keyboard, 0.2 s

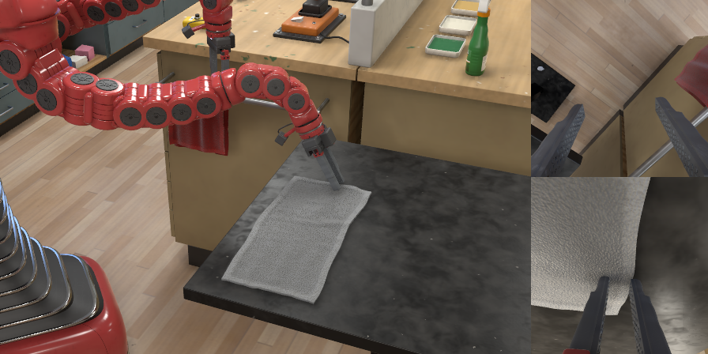R 172 935 1552, 44 88 -17, 36 0 93, 22. L -124 811 1865, 0 100 0, -38 0 92, 80. Camera 1702, 0 51 86, 100 0 0

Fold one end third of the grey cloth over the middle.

R> a1 x10
